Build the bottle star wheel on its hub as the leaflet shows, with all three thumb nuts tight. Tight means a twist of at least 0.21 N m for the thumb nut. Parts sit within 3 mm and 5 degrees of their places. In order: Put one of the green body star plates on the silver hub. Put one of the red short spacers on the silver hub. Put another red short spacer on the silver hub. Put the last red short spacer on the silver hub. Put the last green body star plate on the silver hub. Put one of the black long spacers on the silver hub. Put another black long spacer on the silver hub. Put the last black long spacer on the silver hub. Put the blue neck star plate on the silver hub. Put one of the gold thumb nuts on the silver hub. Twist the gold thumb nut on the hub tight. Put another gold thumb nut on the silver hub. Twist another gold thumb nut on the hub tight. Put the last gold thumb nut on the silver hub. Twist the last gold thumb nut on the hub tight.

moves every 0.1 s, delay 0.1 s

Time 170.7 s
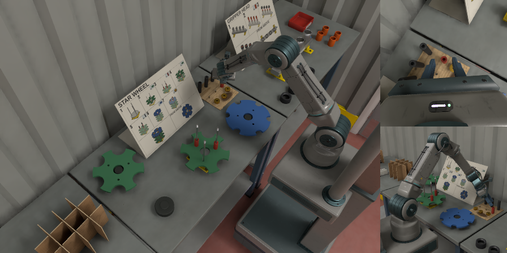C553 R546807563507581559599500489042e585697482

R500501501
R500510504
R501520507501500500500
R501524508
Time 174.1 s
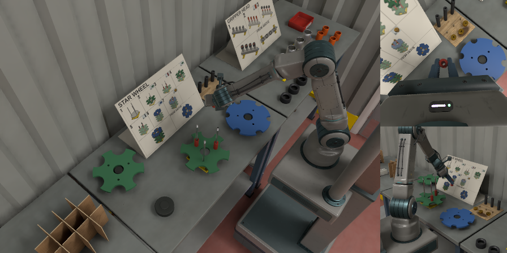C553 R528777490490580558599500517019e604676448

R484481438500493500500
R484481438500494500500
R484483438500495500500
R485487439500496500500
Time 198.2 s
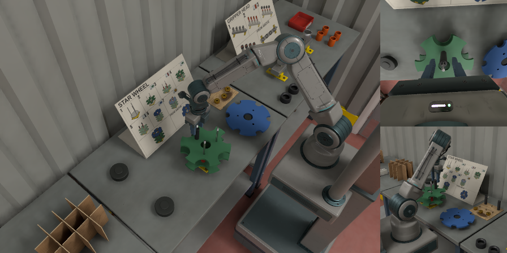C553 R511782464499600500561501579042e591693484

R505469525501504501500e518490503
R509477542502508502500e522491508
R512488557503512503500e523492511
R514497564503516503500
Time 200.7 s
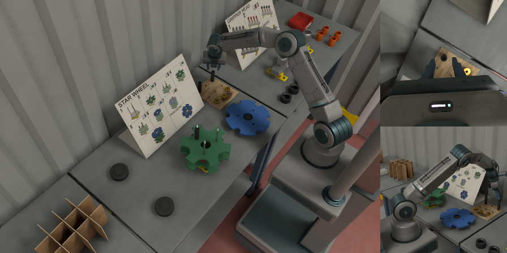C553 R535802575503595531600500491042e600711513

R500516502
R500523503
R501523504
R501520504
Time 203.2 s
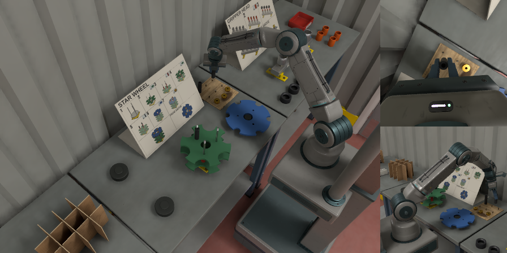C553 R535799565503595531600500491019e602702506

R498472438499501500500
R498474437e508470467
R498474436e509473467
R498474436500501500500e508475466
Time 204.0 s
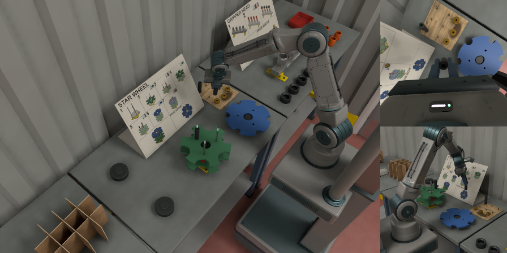C553 R533777513503595531599500489019e608680477

R498478435
R498479435
R498480435499501500500
R497482435e502495481
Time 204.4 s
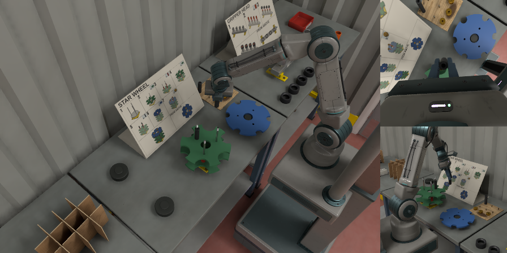C553 R533768486503595531599500489019e611675465

R498485438e499497485
R498493451
R499500466
R499502483
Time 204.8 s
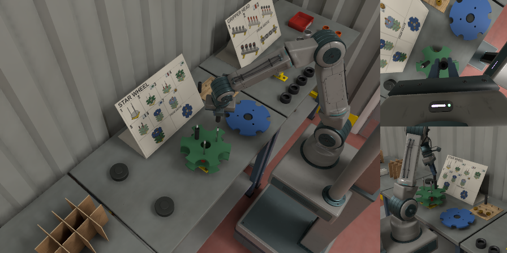C553 R532764463504595531599500488019e610675460

R500501494
hold
hold
R500502501
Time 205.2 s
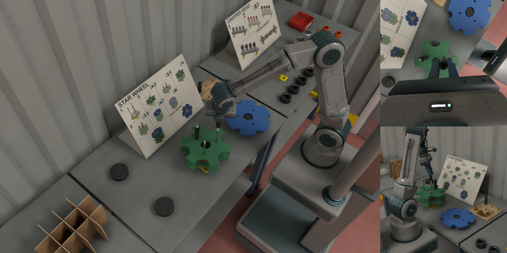C553 R532764460504595530599500488019e610675460

R500505501
R500506500
R500506500
R501506500
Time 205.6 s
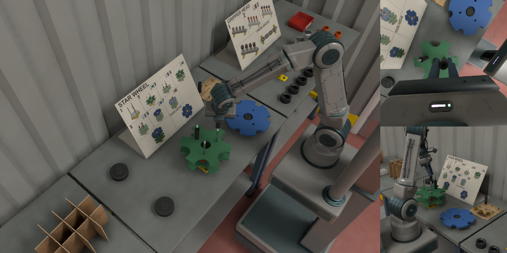C553 R532766460504595530599500488019e609675460

R501509500
R500516500
R499524500
R500532501
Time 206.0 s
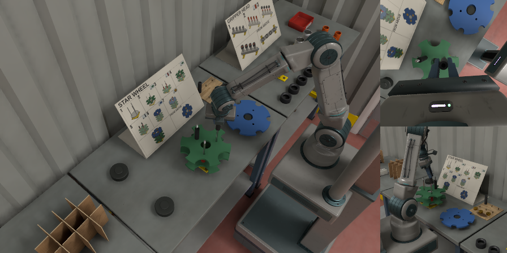C553 R532771460504595530599500488019e606677461

R501537500
R500536500
R500532500e483511508
R500522500
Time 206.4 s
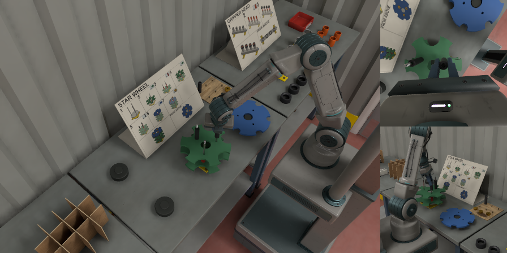C553 R532786460504595531599500488019e598681464

R500514500
hold
hold
hold
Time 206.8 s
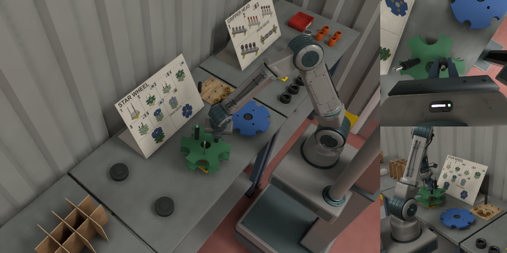C553 R532791460504595531599500488019e596682464

R501501500500500500523
hold
hold
hold
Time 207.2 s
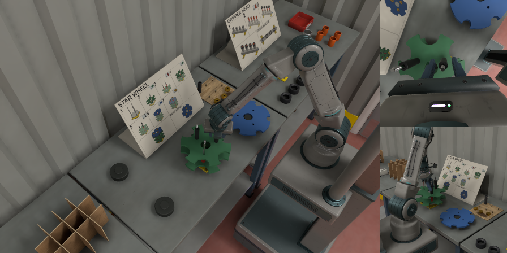C553 R532791460504595531599500488042e596682464

R500497500
R499487496
R499474493
R501464493
R505460498
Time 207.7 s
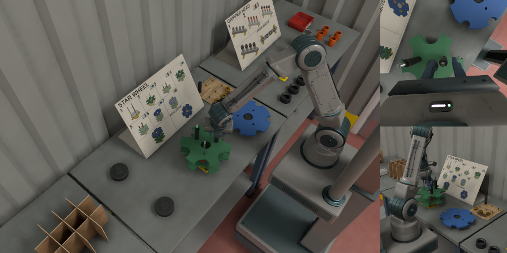C553 R532784458504595531599500488042e601679462

R515463508
R526468518
R537480532499501500500
R542493543
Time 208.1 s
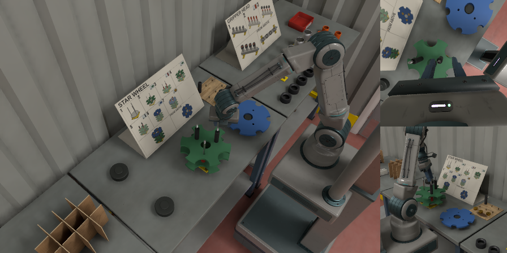C553 R540770463503595530599500488042e617672457

R538505552498503500500
R530513556496505500500
R519519560495506500500
R509522561494506501500e491507533
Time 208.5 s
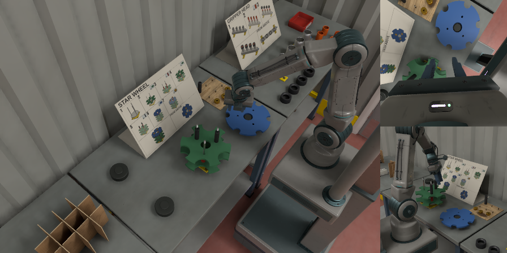C553 R554772484504596526599500483042e625670458

R498523561494507502500
R490523561493508502500
R482523559493508502500
R476523558493508502500
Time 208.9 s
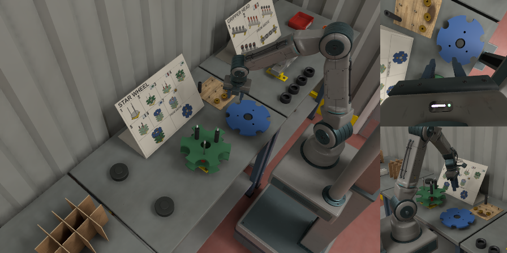C553 R552782510504599516596500473042e617677477

R470522556494508503500
R466520554494508503500e475538549
R462519551495507503500e473543546
R459519550495506502500e471548541
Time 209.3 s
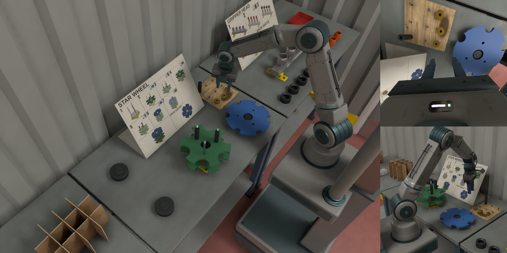C553 R541790530503600507593500464042e609688493

R456519546497504502500e466552534
R455519541498503502500e465554527
R462517531
R472514520500501501500
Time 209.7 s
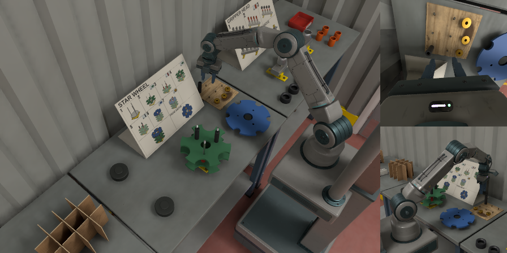C553 R522799551501600500590499457042e592714510

R485508508
R494502502
hold
hold
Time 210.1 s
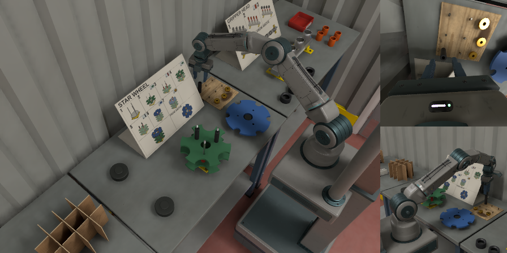C553 R517802555500600500590500456042e589719510

hold
hold
R500511500
R500522500
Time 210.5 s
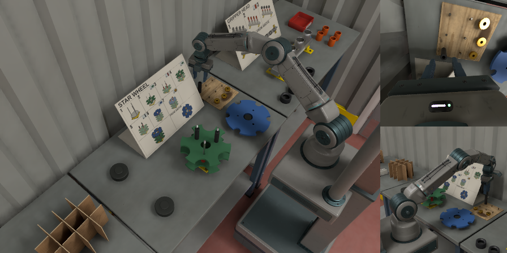C553 R517803555500600500590500456042e589719510

R500526500
R500522499
R500519499
R500516500
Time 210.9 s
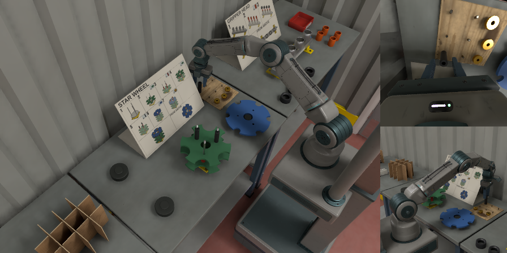C553 R517813555500600500590500456042e587723512

R500510501
R500504500
R500500500
hold
R500500500500500500460
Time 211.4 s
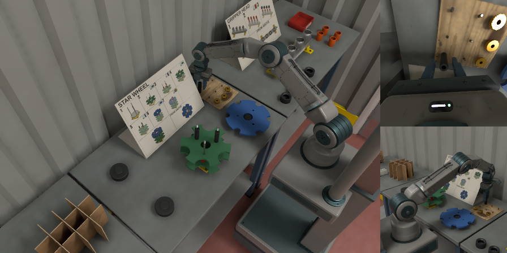C553 R517815555500600500590500456042e587725512

R500500500500500500460
R500500500500500500467
hold
hold
hold
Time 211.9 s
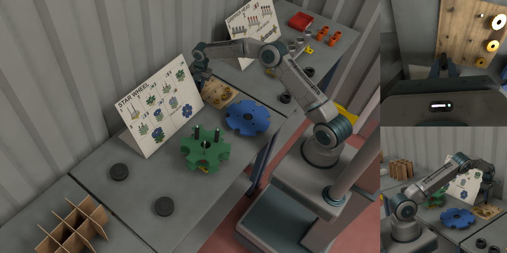C553 R517815555500600500590500456019e587725512

R500486500
R502474499
R510471494
R520478487
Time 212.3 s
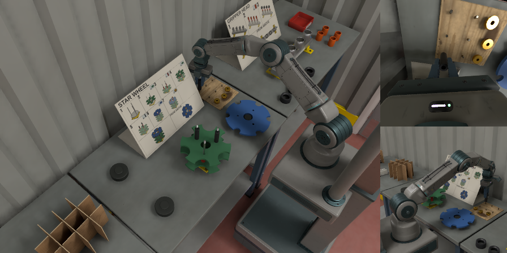C553 R518807554500600500590500456019e589719510

R532480475e530457491
R542478464e537449484
R546476456e539447476
R544475453499498500500
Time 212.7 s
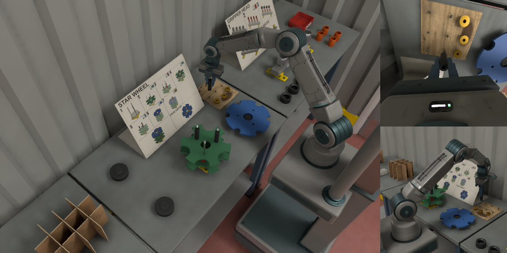C553 R534799541499600501590501456019e603699504

R540474450499492500500
R537472448499486499500
R533471445499481499500
R528470444499478499500
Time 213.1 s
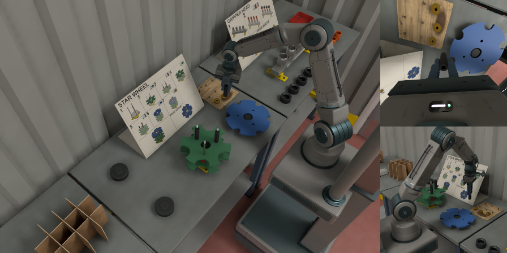C553 R549787520499600501596501473019e617682488

R523468443499475500500
R517466442500473500500
R510465441500471499500
R503464440499470499500
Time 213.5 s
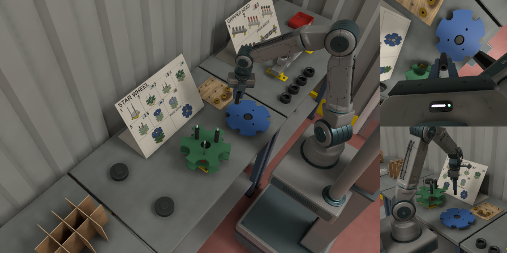C553 R557774496499600501600501510019e628671467

R494464441499470499500
R486464442499471500500
R476466444499472500500
R468468446499474500500
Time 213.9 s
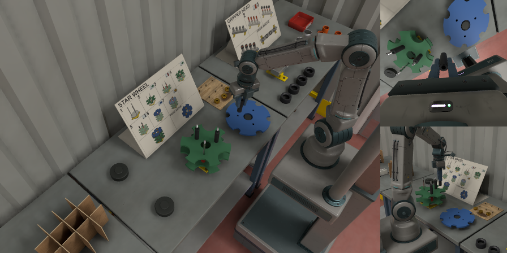C553 R553759472499600501587500549019e633668451

R460472450499477500500e483505523
R454478453499480500500e470510538
R449487459499487500500
R446497462499493500500
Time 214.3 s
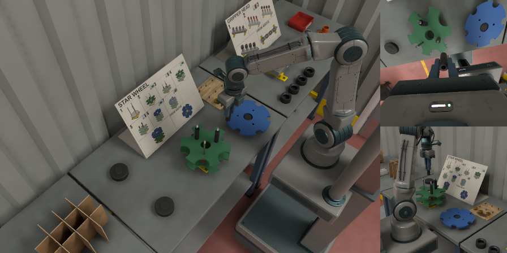C553 R536750453500600500571500571019e621672464

R451513470
R461526478500499501500
R476533488
R489532495
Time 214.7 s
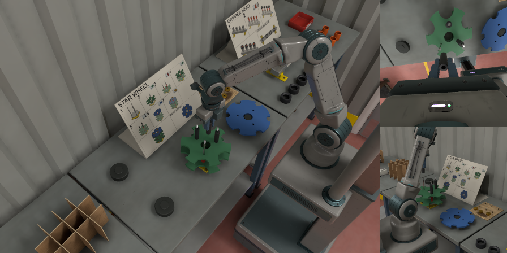C553 R519759443500600500569500572019e601681470

R497520500
R500507501
hold
hold
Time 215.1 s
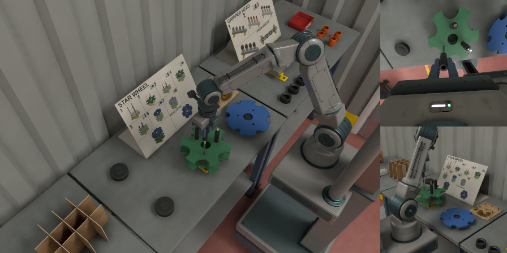C553 R518764443500600500569500572019e599683470

R500502500
R501505499
R501506499
R500506500
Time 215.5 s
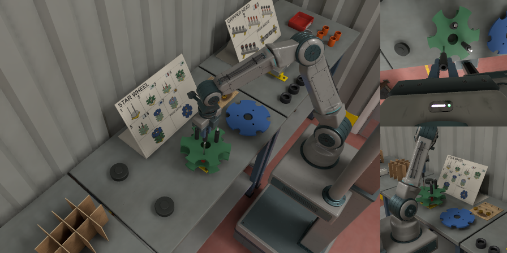C553 R518766442500600500569500572019e598683470

R500506501
R500508500
R500515500
R500524500e492506506
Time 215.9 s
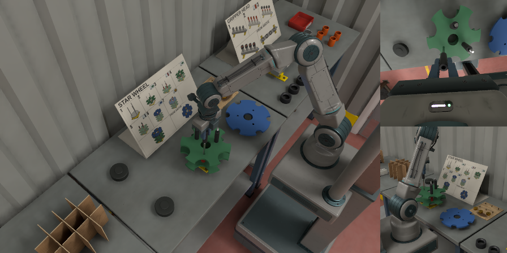C553 R518770442500600500569500572019e597684471

R500533500e489509507
R500537500e487510506
R501536500e487510504
R500531500e488509504
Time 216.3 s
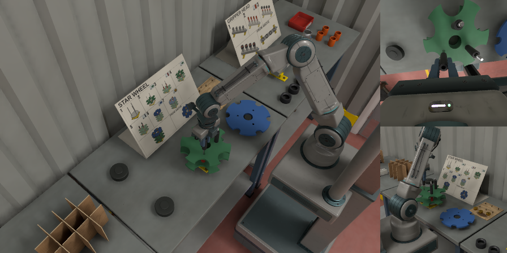C553 R518784442500600500569500572019e592688473

R501522500e491507503
R500514500e495505501
R500506500e498502500
hold
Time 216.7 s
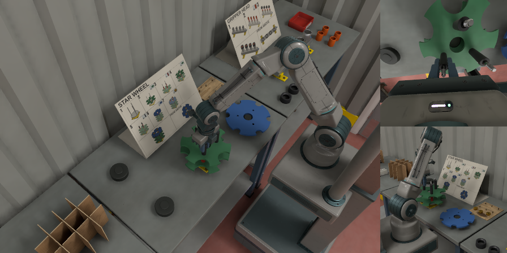C553 R518791442500600500569500572019e589690474

hold
hold
R501500500500500500524
hold
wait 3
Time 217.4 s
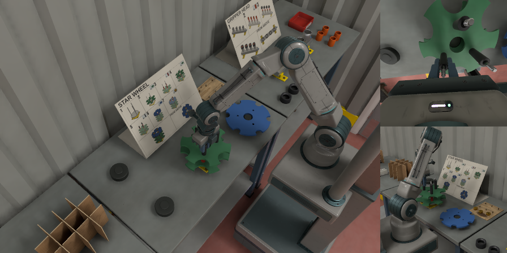C553 R518791442499600500569501572021e589690474

hold
R500498500
R500487500
R500474501
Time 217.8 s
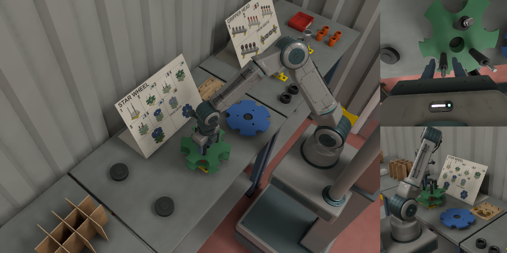C553 R518790442500600500569500572042e590689473

R501464503
R503462507e518489500
R507467518500499499500
R512477532499499498508
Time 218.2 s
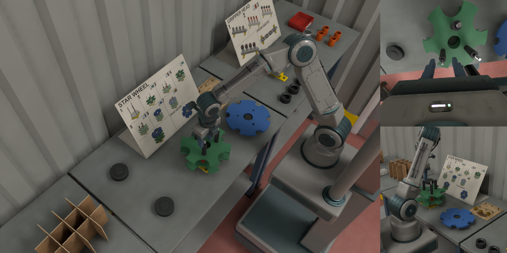C553 R519776444499600500569501572042e597684473

R518490546497498497500
R522502556496498496521
R524512560496497496500e518503528
R524518559496497495519e514508531
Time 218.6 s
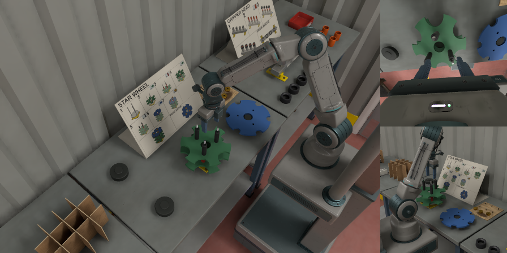C553 R526773464504600496567501574071e606683482

R523522557496497495500e510511531
R523524557496497495505e508514531
R524526556496497495500e507517532
R524528555496497495500e505520532
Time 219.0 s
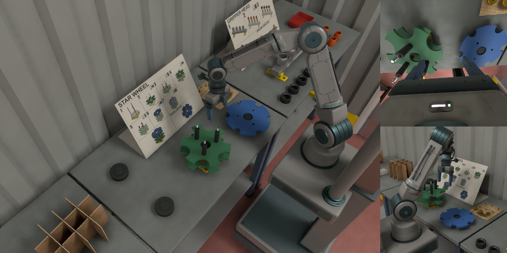C553 R536782488511599490563501577095e610689495

R523531554497497495500e504521531
R523532553497497495500e504523530
R523534551498498496500e504525529
R523535546498498497500
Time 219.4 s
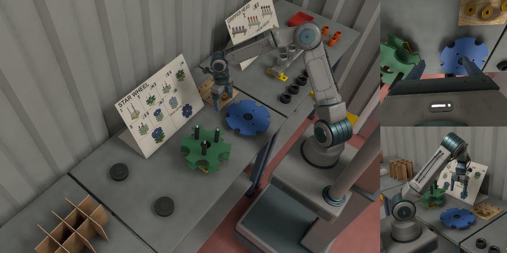C553 R545795511518597485560501580095e611698508

R519532534
R514527521
R507515509
hold
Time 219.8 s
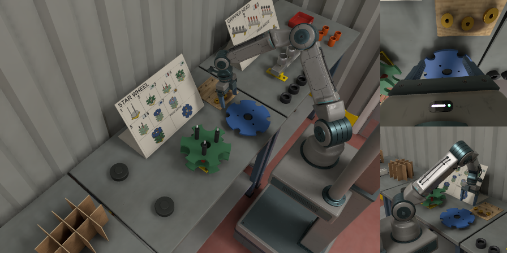C553 R552808524520597484559501581095e613705514

R500500500
hold
R501502499
R504511496
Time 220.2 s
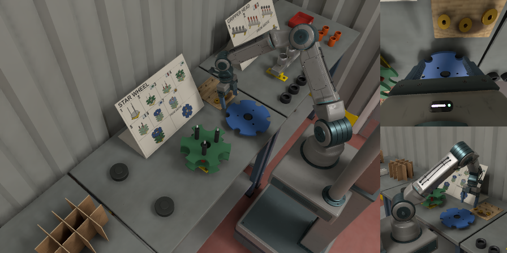C553 R553808524520597485559500581095e613705514

R508521493
R509525493
R508523494
R507520494e499508506
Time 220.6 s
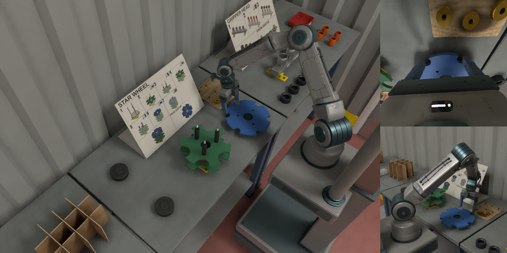C553 R556817521520597485559500581095e612707516

R506517495
R504510498
hold
hold
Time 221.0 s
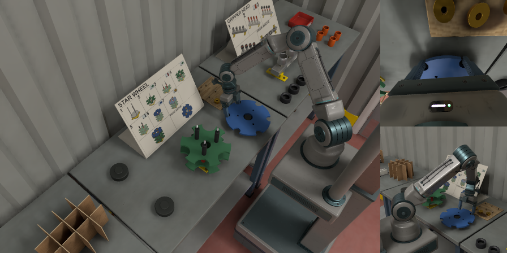C553 R558822520520597485559500581095e612709517

R500500500
R500500500500501500460
R500500500500501499460
R500500500500500500460
R500500499500500500490
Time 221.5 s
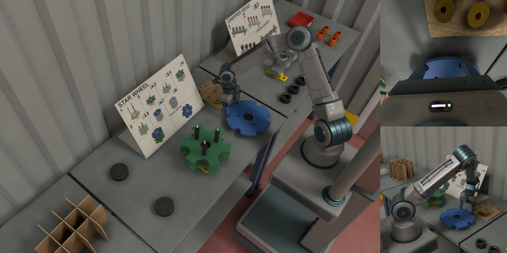C553 R557822520521597485560500580079e611709517

R500499500500500500490
R500499499500500500490
hold
hold
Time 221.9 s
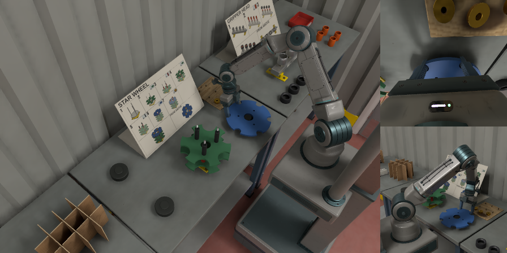C553 R557822520520597485559500580079e612709517

hold
R501485500
R500470500
R499453498500502499500
R496444496499505499500e513475482
